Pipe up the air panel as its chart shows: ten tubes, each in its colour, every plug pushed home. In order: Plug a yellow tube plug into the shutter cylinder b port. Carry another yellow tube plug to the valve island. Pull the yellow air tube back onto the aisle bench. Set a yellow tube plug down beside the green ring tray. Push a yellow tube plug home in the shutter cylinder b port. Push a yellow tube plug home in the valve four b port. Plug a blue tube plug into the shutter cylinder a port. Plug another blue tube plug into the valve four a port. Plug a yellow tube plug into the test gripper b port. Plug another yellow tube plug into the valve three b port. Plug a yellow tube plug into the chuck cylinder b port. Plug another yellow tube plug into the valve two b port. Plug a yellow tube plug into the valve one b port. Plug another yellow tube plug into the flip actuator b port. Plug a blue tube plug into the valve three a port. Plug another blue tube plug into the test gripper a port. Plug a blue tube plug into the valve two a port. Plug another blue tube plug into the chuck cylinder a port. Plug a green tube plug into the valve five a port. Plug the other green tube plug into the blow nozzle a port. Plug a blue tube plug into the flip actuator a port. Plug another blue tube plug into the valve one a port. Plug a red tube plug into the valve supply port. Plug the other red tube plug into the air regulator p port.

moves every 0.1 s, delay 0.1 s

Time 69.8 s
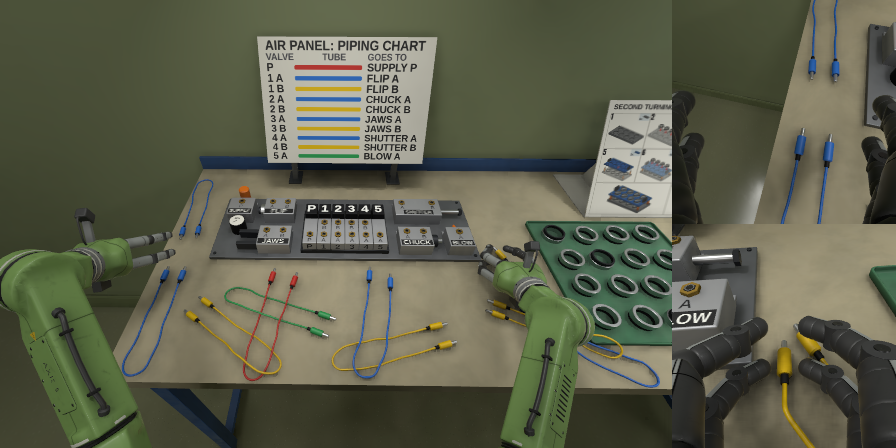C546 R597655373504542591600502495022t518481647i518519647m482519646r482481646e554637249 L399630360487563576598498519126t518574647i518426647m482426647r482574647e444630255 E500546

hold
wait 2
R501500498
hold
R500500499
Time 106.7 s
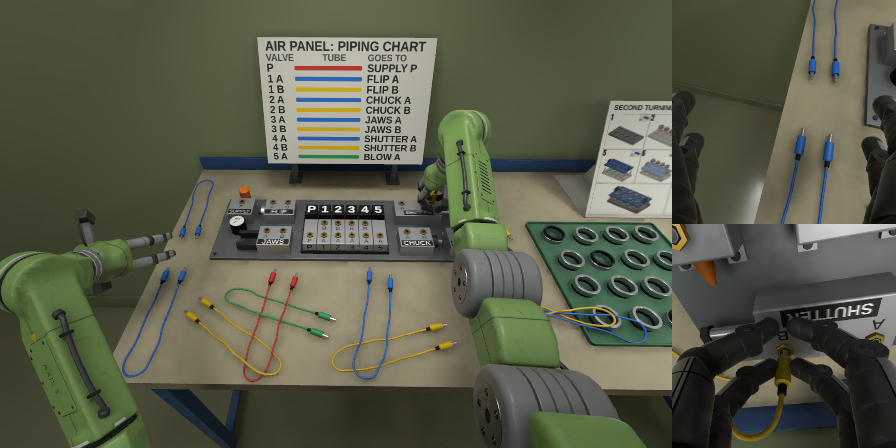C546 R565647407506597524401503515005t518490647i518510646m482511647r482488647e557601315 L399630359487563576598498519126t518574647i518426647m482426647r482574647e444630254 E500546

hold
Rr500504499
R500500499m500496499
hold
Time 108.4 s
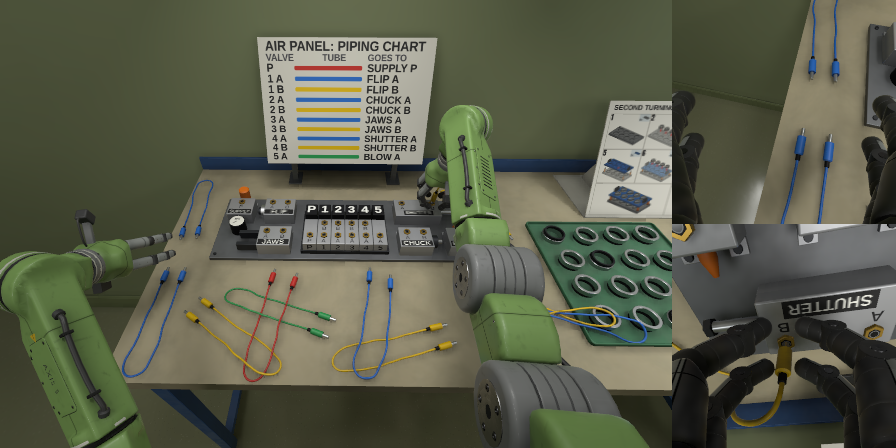C546 R565645408506597524401503515016t518484647i518516646m482516646r482484646e557599316 L399630359487563576598498519126t518574647i518426647m482426647r482574647e444630254 E500546

hold
Rt500505500i500496500m500496500r500504500
hold
Ri500496500m500495500r500505500
Rt500505498i500492497m500492497r500509497
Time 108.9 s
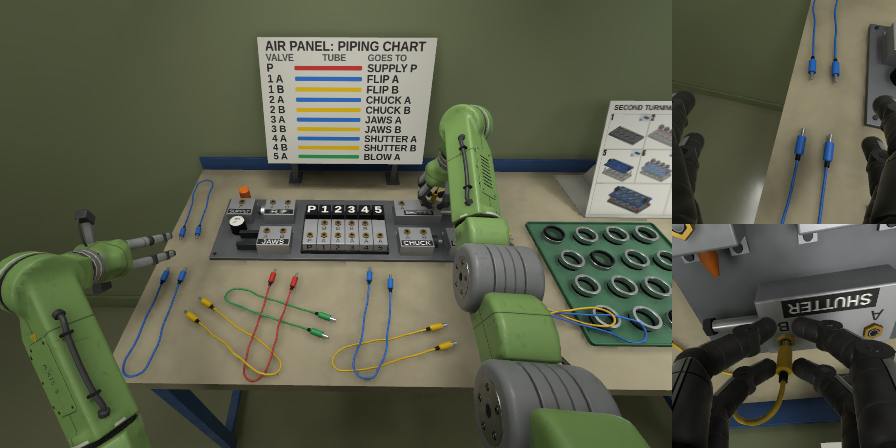C546 R565645408506597524401503515009t518488647i518513646m482513647r482486647e557599316 L399630359487563576598498519126t518574647i518426647m482426647r482574647e444630254 E500546

Rt500511494i500483492m500483492r500518492
Rt500514493i500480490m500479489r500522489
Rt500508496i500488494m500482491r500518491
Ri500490495m500483492
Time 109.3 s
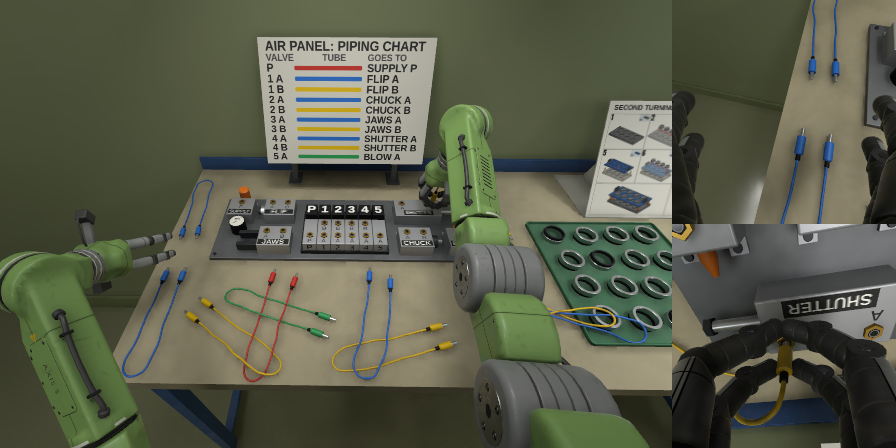C546 R565645408506597524401503515000t518494644i518505643m482511646r482489646e557599316 L399630359487563576598498519126t518574647i518426647m482426647r482574647e444630254 E500546

R500498498r500517492
Rt500506497i500491495
Rr500516492
hold
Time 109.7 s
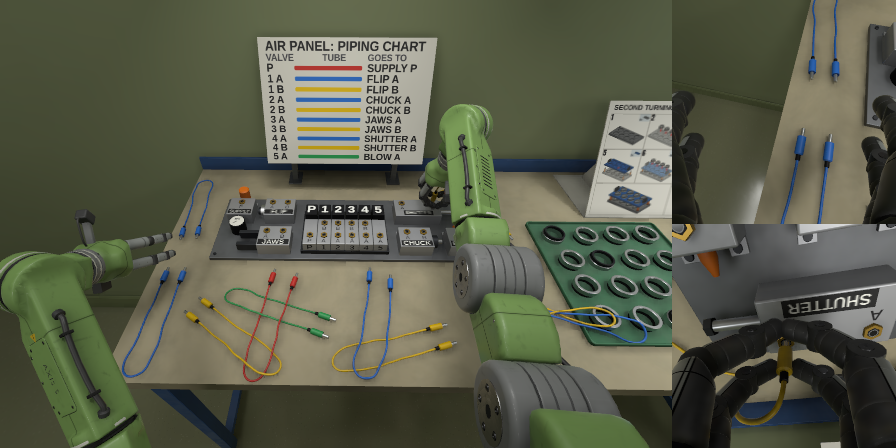C546 R565645408506597524401503515000t518494644i518505643m482511646r482489646e557599316 L399630359487563576598498519126t518574647i518426647m482426647r482574647e444630254 E500546

R500500499i500491496m500484493
R500502499t500507497
R500503498i500490495m500483492r500517492
R500505498
R501506499
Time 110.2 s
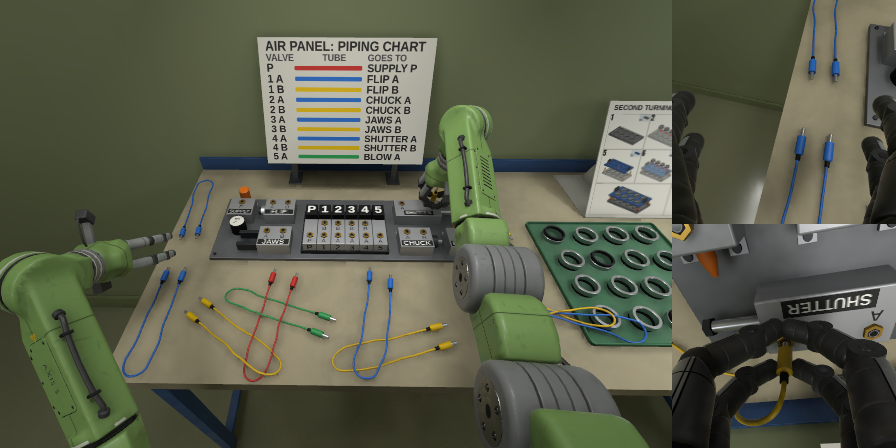C546 R565645408506597524401503515000t518494644i518505643m482512646r482489645e557599316 L399630359487563576598498519126t518574647i518426647m482426647r482574647e444630254 E500546

R501507499i500490495
hold
R500505498
hold
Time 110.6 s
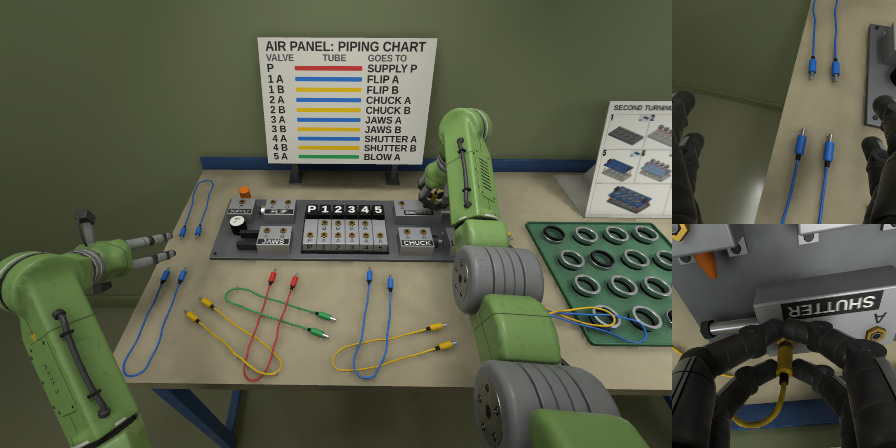C546 R565646409506597525401503515000t518494644i518505643m482511645r482489645e557600316 L399630359487563576598498519126t518574647i518426647m482426647r482574647e444630255 E500546

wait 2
R500505498
R500507498
R500508498
R500509498
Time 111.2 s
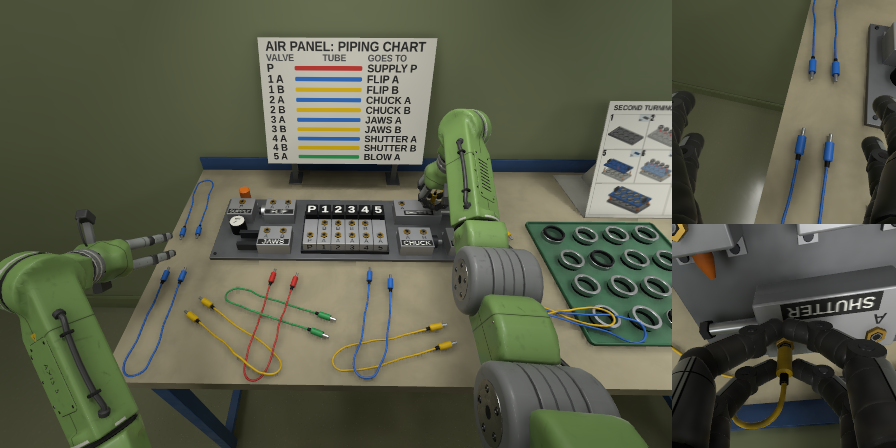C546 R565647409507597525401503515000t518494644i518505643m482511645r482489645e557600316 L399630359487563576598498519126t518574647i518426647m482426647r482574647e444630255 E500546

Ri500489495
Rt500508496m500482492r500518492
Ri500489494
hold
R501508497
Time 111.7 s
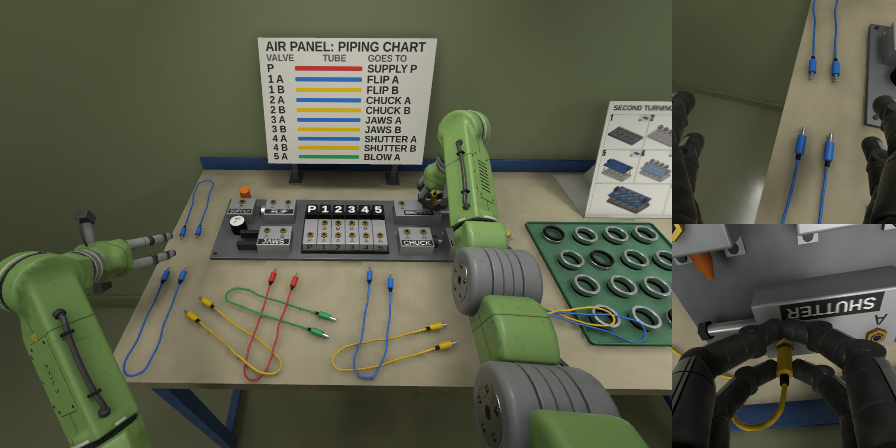C546 R565647409507596526401503515000t518494644i518505643m482511645r482489645e557601316 L399630360487563576598498519126t518574647i518426647m482426647r482574647e444630255 E500546

R501509497i500489494
R501511497
R501513497i500488494m500481492
R502513497r500519492
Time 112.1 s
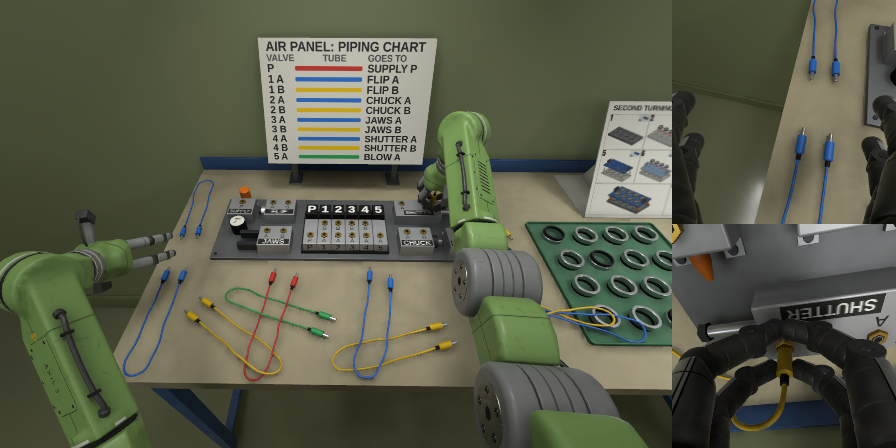C546 R565648409507596526401503515000t518494644i518505643m482511645r482489645e557601316 L399630360487563576598498519126t518574647i518426647m482426647r482574647e444630255 E500546

R502511496
hold
hold
R501507496
R501504496
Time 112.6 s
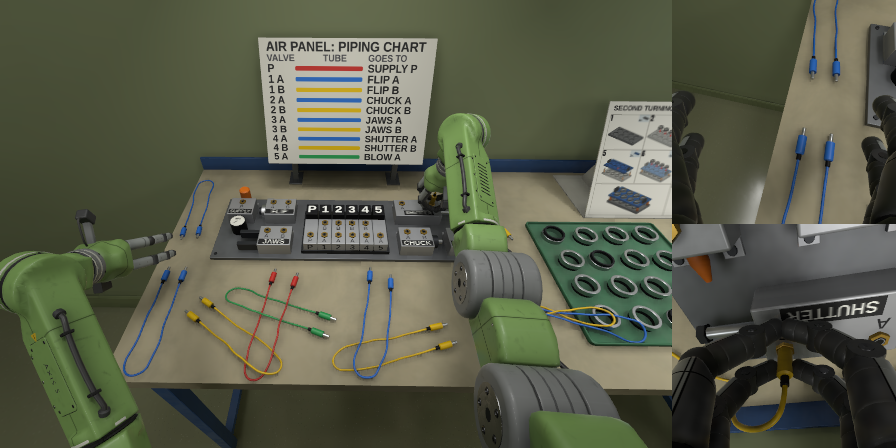C546 R565648409506596526401503515000t518494644i518505643m482511645r482489645e557602316 L399630360487563576598498519126t518574647i518426647m482426647r482574647e445630255 E500546

R502501496
R502498496r500518492
Ri500489494m500481491
R501499497i500489495m500481491
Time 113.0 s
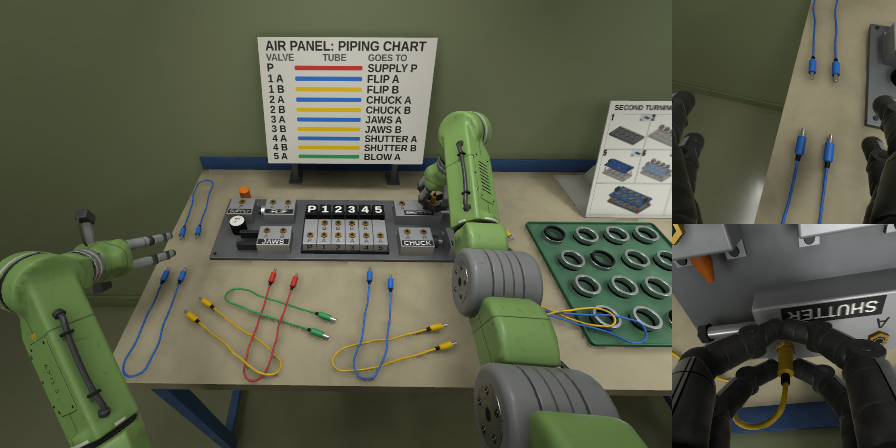C546 R565648408506597525401503515000t518494644i518505643m482512646r482489645e557601315 L399630359487563576598498519126t518574647i518426647m482426647r482574647e444630254 E500546

Rt500507496i500490495m500482491r500517492
Rt500507497m500482492r500516493
R501499497
R501498497
R501496497
